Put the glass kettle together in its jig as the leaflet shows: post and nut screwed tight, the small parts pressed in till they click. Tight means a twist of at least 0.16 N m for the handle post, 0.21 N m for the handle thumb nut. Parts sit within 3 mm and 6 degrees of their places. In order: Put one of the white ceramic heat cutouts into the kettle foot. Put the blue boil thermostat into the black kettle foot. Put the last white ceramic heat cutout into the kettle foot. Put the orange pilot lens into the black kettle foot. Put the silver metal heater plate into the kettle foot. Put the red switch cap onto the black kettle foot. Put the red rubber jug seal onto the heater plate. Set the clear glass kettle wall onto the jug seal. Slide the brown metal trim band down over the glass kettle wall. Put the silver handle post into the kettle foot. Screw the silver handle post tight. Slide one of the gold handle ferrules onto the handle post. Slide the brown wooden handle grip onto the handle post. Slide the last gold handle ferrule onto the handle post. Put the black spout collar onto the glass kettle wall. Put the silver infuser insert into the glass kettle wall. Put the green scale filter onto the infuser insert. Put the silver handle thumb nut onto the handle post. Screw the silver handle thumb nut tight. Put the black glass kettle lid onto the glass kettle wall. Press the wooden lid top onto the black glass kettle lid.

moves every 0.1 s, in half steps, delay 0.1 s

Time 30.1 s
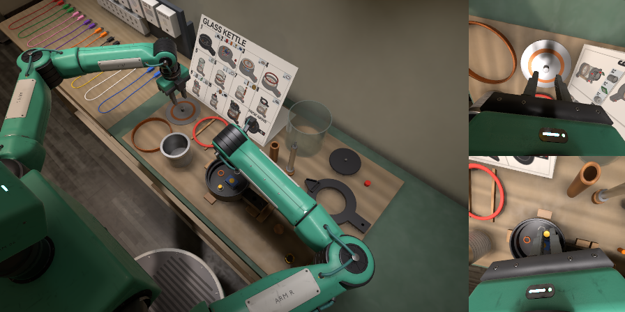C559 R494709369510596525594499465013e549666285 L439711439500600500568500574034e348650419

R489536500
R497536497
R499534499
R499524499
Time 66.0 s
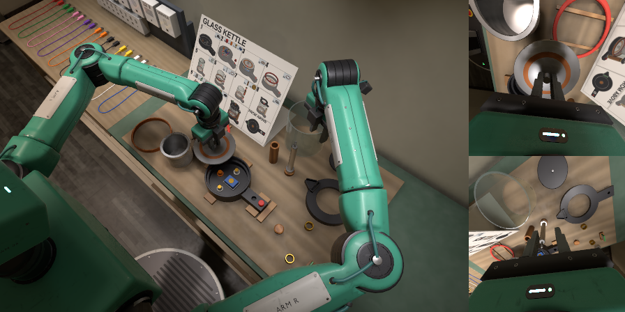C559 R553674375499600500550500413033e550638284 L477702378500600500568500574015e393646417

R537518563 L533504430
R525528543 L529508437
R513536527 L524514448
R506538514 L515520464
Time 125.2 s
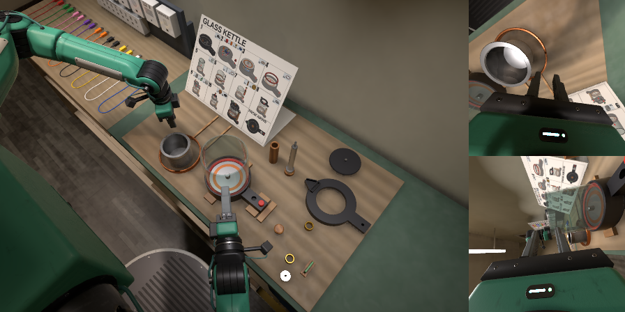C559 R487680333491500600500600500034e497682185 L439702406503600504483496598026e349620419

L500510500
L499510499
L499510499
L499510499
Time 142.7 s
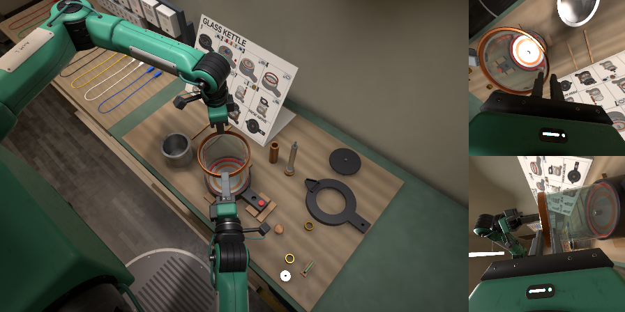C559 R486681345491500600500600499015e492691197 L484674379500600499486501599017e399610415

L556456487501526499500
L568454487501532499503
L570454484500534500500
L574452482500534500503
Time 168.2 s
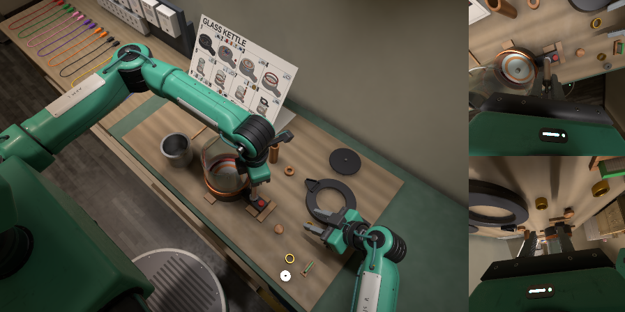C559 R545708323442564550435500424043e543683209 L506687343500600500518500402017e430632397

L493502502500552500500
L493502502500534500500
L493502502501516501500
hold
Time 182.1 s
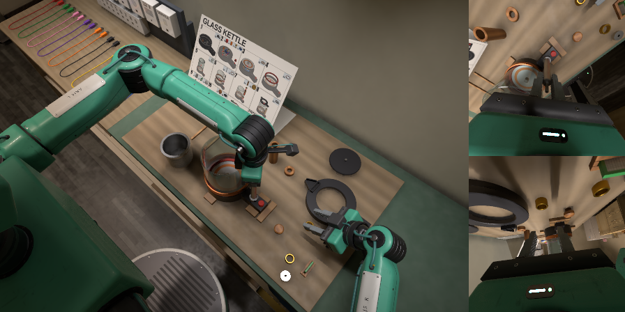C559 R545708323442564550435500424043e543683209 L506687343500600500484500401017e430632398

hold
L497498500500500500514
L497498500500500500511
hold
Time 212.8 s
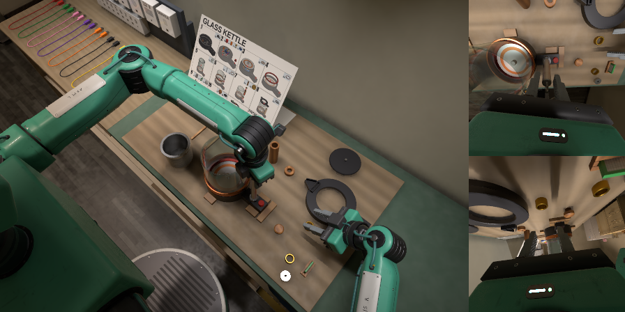C559 R545708323442564550435500424043e543682209 L506687343500600500565500424028e430633397

L497498500500438497500
L496498499500436497500
L496498499500438500500
L497498500500438500500
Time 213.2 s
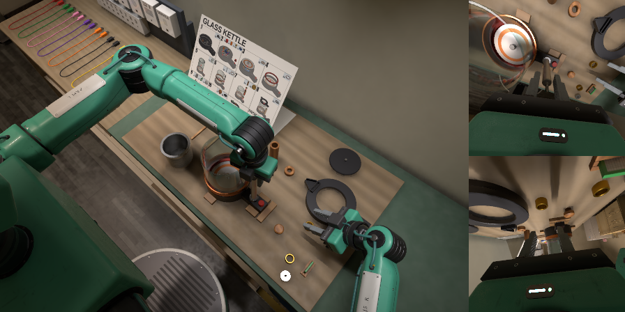C559 R545708323442564550435500424043e543683209 L506687342501600501592499462028e430633397

L499498501500438500500
L497498500500438500500
L497498500500438500500
L497498500500436497500
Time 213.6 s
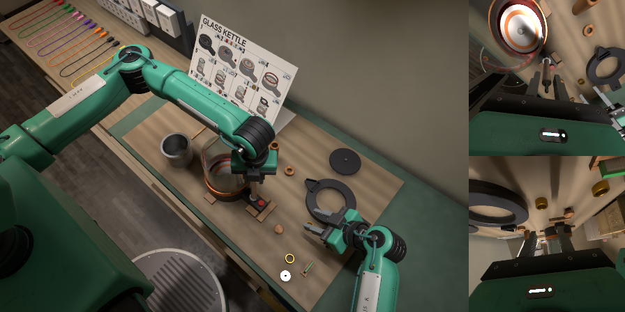C559 R545708323442564550435500424043e543683209 L506687343500600501600500507028e431633397

L497498500500436497500
L496498499500438500500
L497500497500438500500
L499500499500438500500
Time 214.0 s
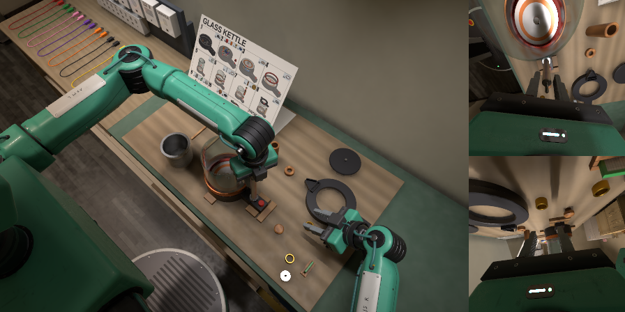C559 R545708323442564550435500424043e543682209 L506687343500600501586499551028e431633397

L497498500500438500500
L496498502500438500500
L496498499501438499500
L496498499501436499500
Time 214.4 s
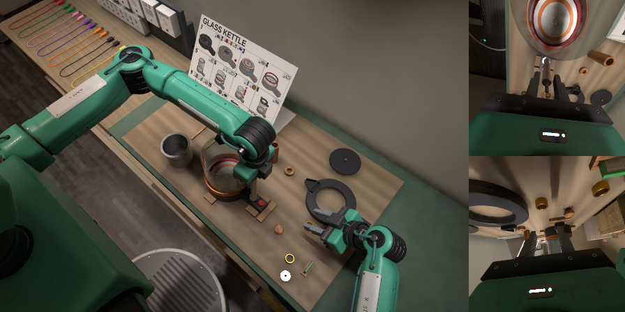C559 R545708323442564550435500424043e543683209 L506687343500600501554499584028e431633397

L496498499499438499500
L497498500499452499500
L497498500500476500500
hold
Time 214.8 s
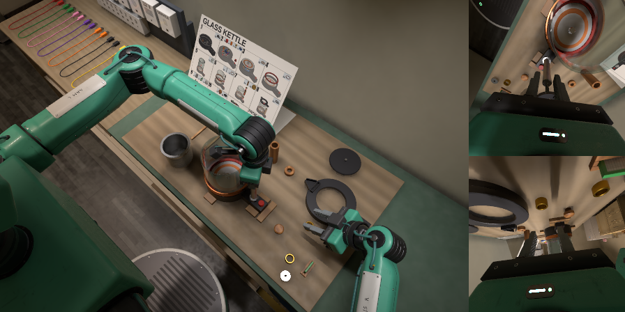C559 R545708323442564550435500424043e543683209 L506687343500600501518499598028e431633397

hold
hold
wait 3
L497498500500500500496
hold
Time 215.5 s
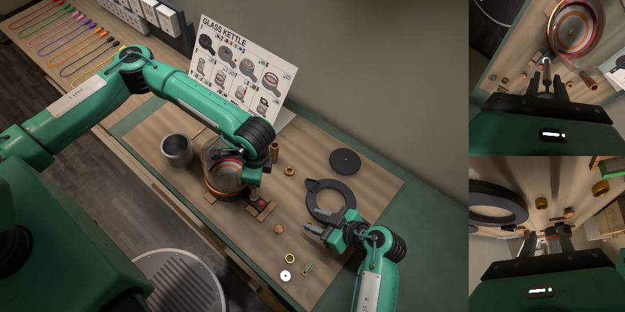C559 R545708323442564550435500424043e543683209 L506687343499600501517499599028e431633397

hold
L499498499500500500496
hold
L497498500500500500496
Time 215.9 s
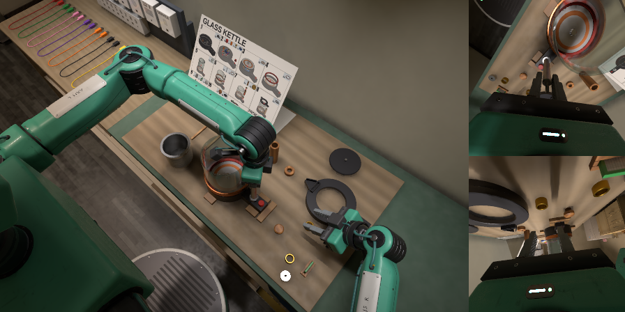C559 R545708323442564550435500424043e543682209 L506687343499600501517499599020e431633397

hold
L497498500501500499496
hold
hold
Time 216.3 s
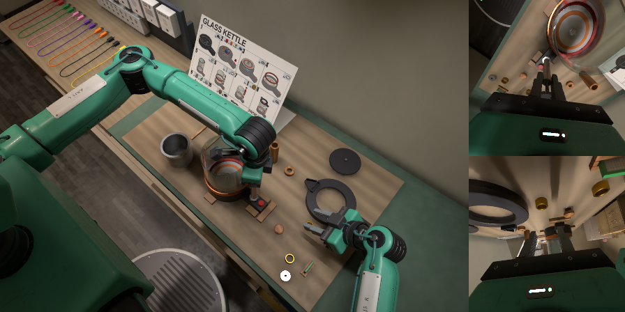C559 R545708323442564550435500424043e543682209 L506687343499600501517499599017e431633397

L497498500500500500500
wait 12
L497498500500518500500
L496498499500550500500
L496498499500572500500
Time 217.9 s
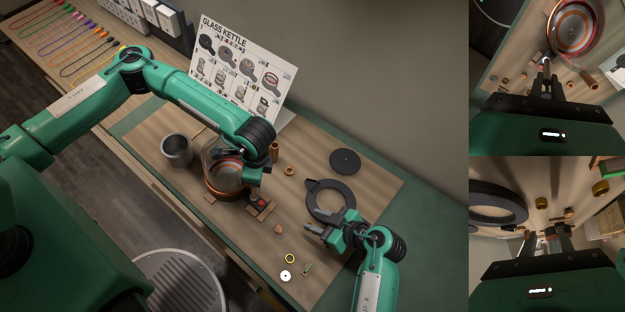C559 R545708323442564550435500424043e543683209 L506687343499600501527499596017e431633397

L497498500500580500500
L496498499500582500500
L496498499500580500500
L497498500500580500500
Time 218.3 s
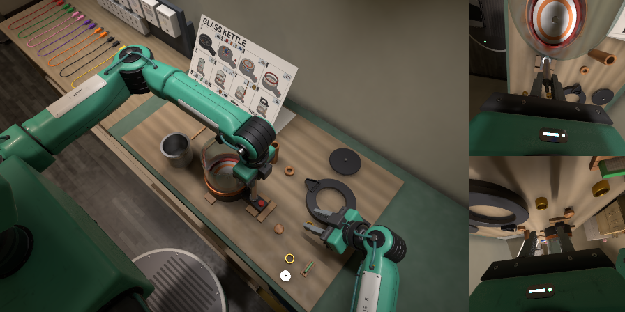C559 R545708323442564550435500424043e543682209 L506687342500600501576499565017e431633397

L497498500500582500500
L497498500500580500500
L497498500500580500500
L497498500500580500500
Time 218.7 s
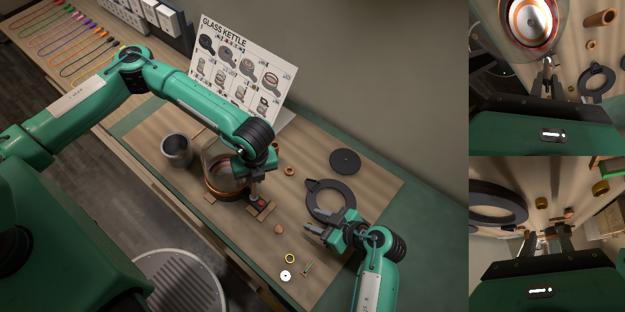C559 R545708323442564550435500424043e543682209 L506687342501600501599499511017e431633397

L497498500501580501500
L496498502501582501500
L496498502500580500500
L497498500500580500500
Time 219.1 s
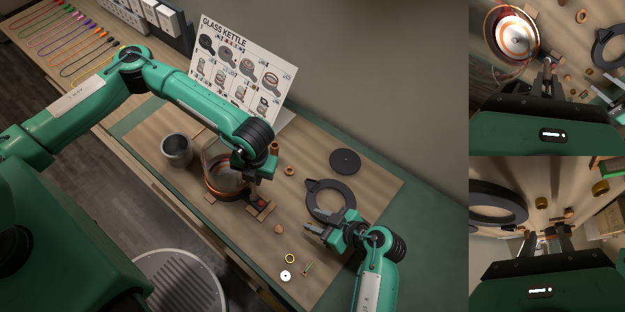C559 R545708323442564550435500424043e543683209 L506687342501600501588500453017e430633398

L497498500500580500500
L497498500500582500500
L497498500500582500500
L497498500501580501500
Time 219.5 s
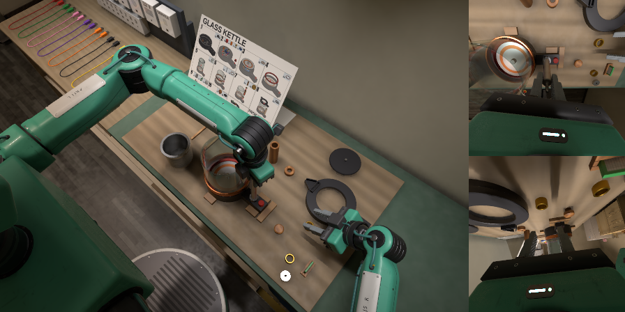C559 R545708323442564550435500424043e543683209 L506687343501600500547500412017e430633398

L497498500501580501500
L496498502500580500500
L497498500500562500500
L497498500500532500500
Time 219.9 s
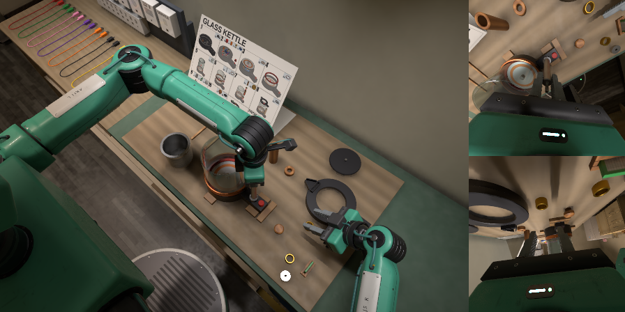C559 R545708323442564550435500424043e543683209 L506687343501600500491500400017e430633398

hold
hold
L497498500500500500514
L497498500500500500511
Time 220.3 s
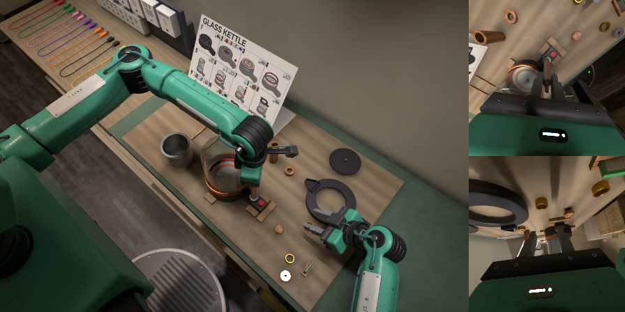C559 R545708323442564550435500424043e543683209 L506687343501600500483500401017e430633398

hold
hold
hold
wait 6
L497498500500486500500
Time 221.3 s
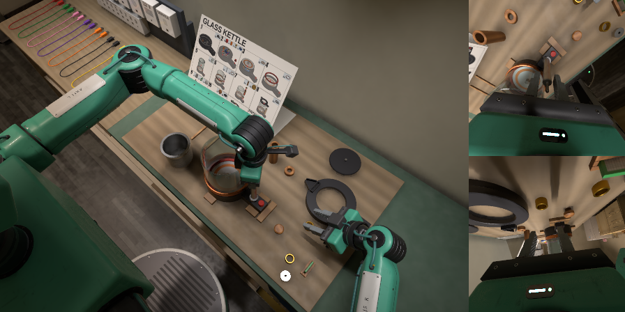C559 R545708323442564550435500424043e543682209 L506687343501600500483500401028e430633398

L497498500500462500500
L499498499500444500500
L499498499501438499500
L497498500500436497500
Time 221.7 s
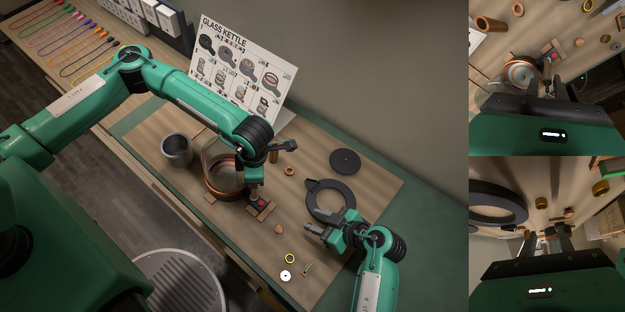C559 R545708323442564550435500424043e543682209 L506687343501600500513500401028e430633398

L497498500499436499500
L496498502500436500500
L497498500500438500500
L497498500500438500500
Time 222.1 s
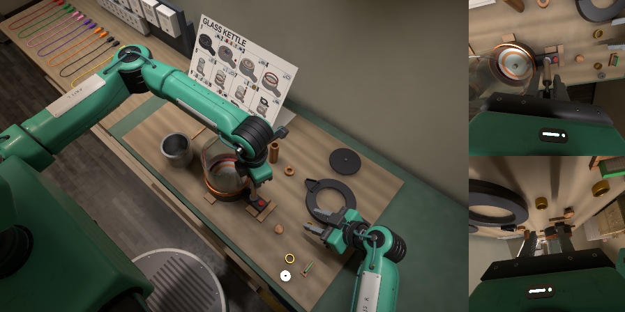C559 R545708323442564550435500424043e543682209 L506687343501600501557500418028e430633398

L497498500500438500500
L496498499501438499500
L497498497500438497500
L499498499499438499500
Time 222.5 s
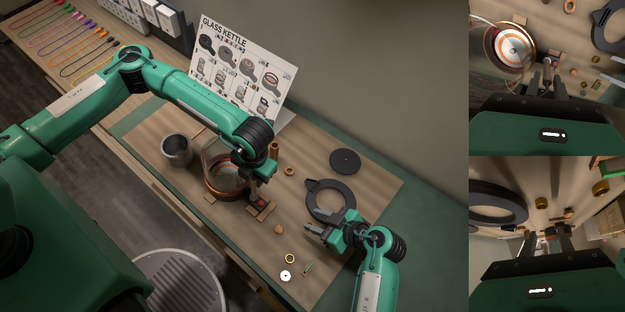C559 R545708323442564550435500424043e543682209 L506687343501600502587500451028e430633397

L499498501500438500500
L497498500500438500500
L497498500500436500500
L496498502500438500500
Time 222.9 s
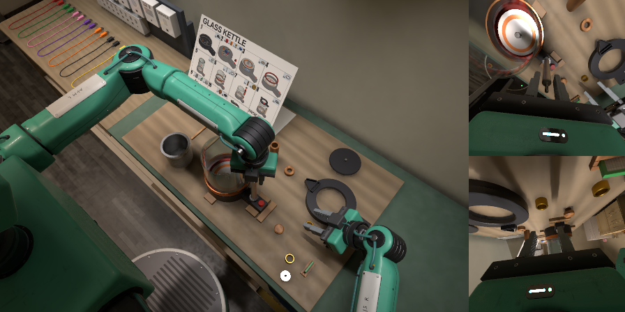C559 R545708323442564550435500424043e543683209 L506687343500600501600500495028e431633397

L496498502501438499500
L497498500500438497500
L496498499499438499500
L496500499500438500500
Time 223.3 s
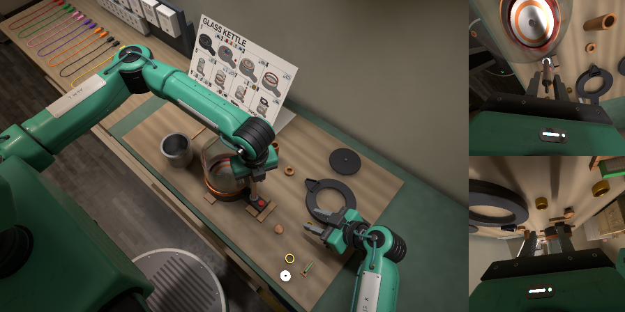C559 R545708323442564550435500424043e543683209 L506687343500600502591499541028e431633397

L497500500500438500500
L499498499500438500500
L499498499500436500500
L497498500500438500500
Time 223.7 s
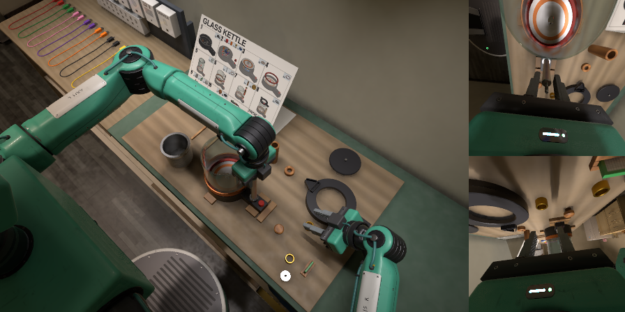C559 R545708323442564550435500424043e543683209 L506687343499600501563499577028e431633397

L496498499501438499500
L496498499501438499500
L497498500500450500500
hold
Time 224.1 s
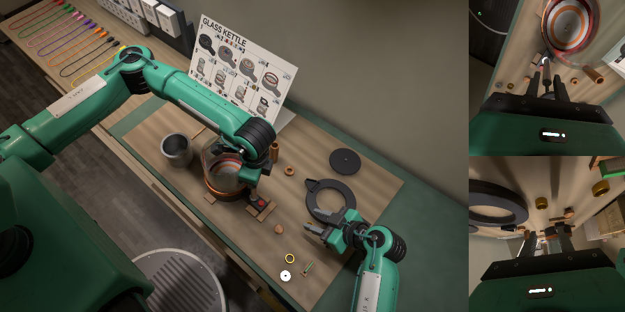C559 R545708323442564550435500424043e543682209 L506687343499600502523499597028e431633397

L497498500499494499500
hold
hold
hold
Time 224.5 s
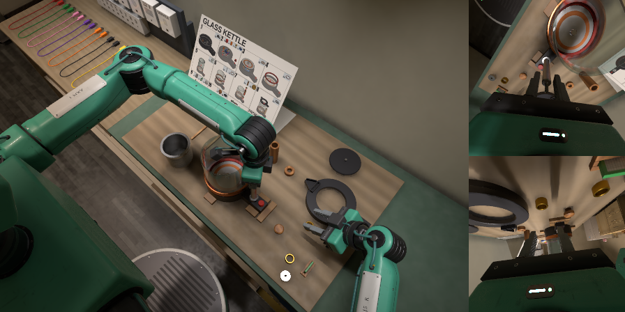C559 R545708323442564550435500424043e543682209 L506687343499600501517499599028e431633397

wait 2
L496498499500500500496
hold
L497498500500500500496
hold
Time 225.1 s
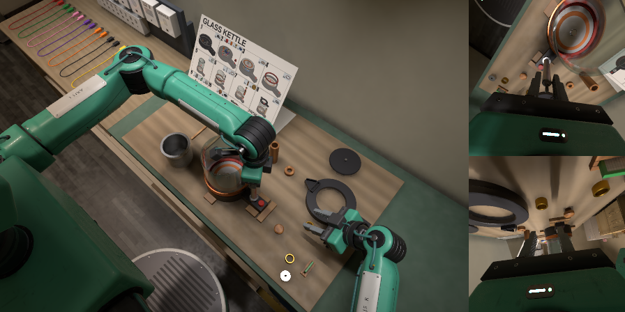C559 R545708323442564550435500424043e543683209 L506687343499600501517499599020e431633397

L497498500500500500496
hold
L497498500501500499496
hold
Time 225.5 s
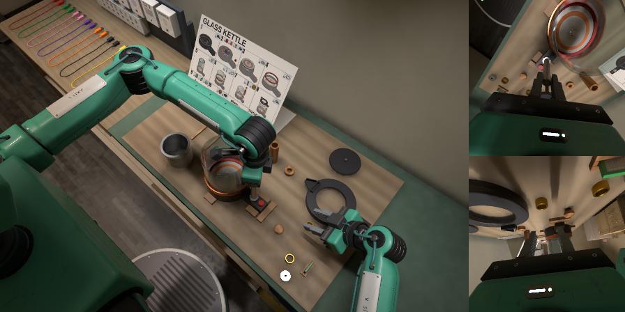C559 R545708323442564550435500424043e543683209 L506687343499600501517499599018e431633397

hold
L497498500500500500500
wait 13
L497498500500518500500
L497498500500550500500
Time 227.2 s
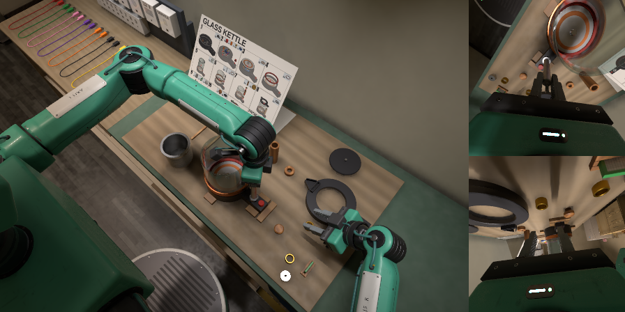C559 R545708323442564550435500424043e543683209 L506687343499600501518499598017e431633397

L497498500500572500500
L497498500500580500500
L497498500501582501500
L497498500501582501500
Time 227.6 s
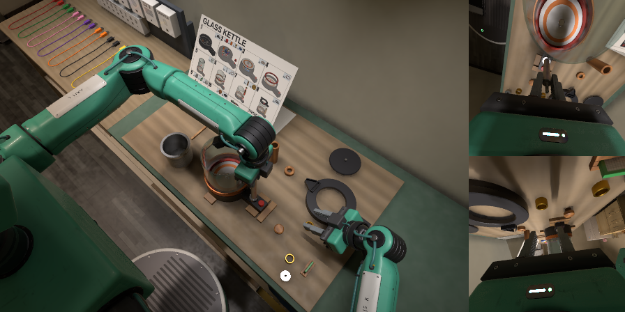C559 R545708323442564550435500424043e543683209 L506687343500600501565499576017e431633397

L497498500500580500500
L497498500500580500500
L497498500500582500500
L497498500500580500500
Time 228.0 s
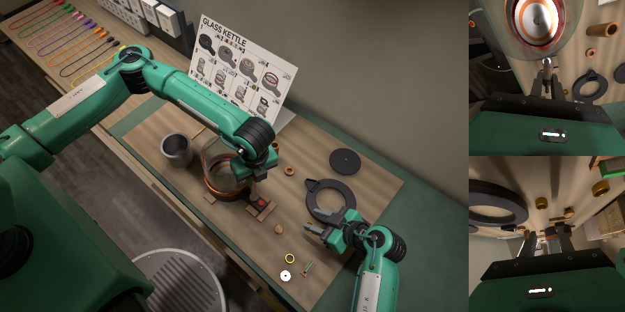C559 R545708323442564550435500424043e543683209 L506687343500600502597500526017e431633397

L497498500500580500500
L497498500500580500500
L497498500500582500500
L497498500500582500500
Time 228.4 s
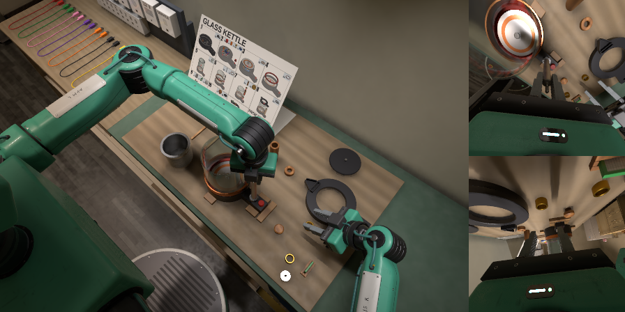C559 R545708323442564550435500424043e543683209 L506687343501600501595499468017e430633397

L497498500501582501500
L497498500501580501500
L497498500500580500500
L497498500500580500500
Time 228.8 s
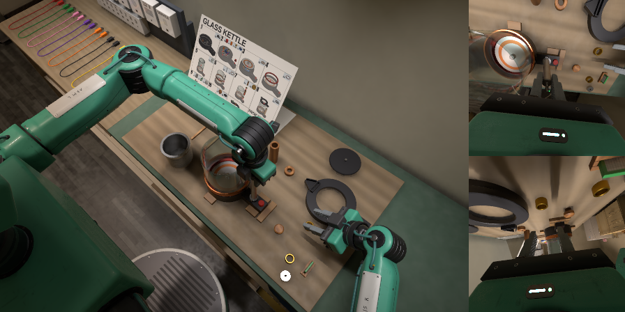C559 R545708323442564550435500424043e543683209 L506687343501600501560500420017e430633398

L497498500500580500500
L497498500500580500500
L497498500500582500500
L497498500501564501500
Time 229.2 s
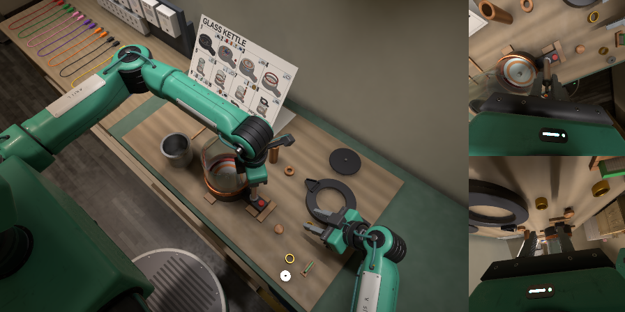C559 R545708323442564550435500424043e543683209 L506687343501600500504500400017e430633398

L497498500501530501500
L497498500500508500500
hold
hold
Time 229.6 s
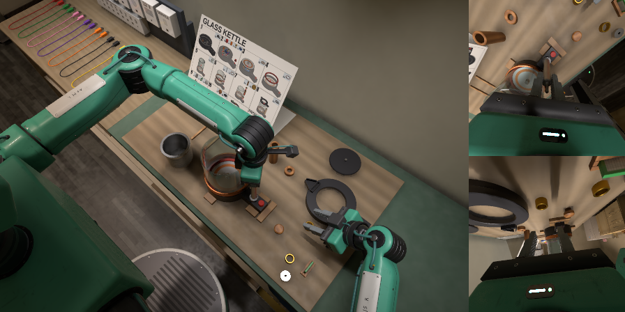C559 R545708323442564550435500424043e543683209 L506687343501600500483500401017e430633398

L497498500500500500514
L497498500500500500511
hold
hold
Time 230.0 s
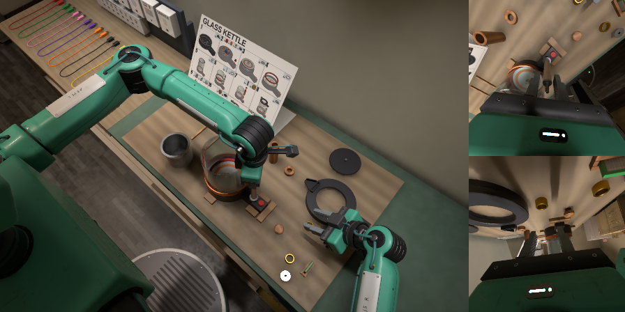C559 R545708323442564550435500424043e543683209 L506687343501600500483500402028e430633398

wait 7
L497498500500500500496
hold
L496498499500500500496
hold
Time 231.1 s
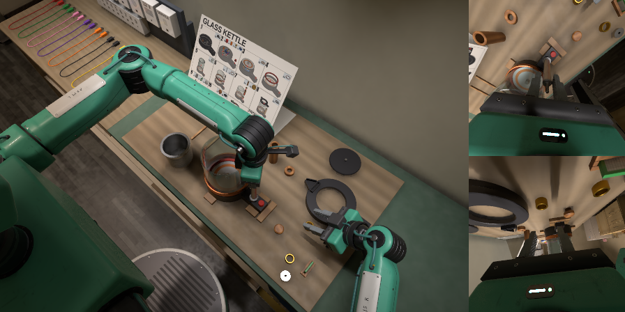C559 R545708323442564550435500424043e543682209 L506687343501600500483500402020e430633398

L497498500501500499496
hold
L497498500500500500496
hold
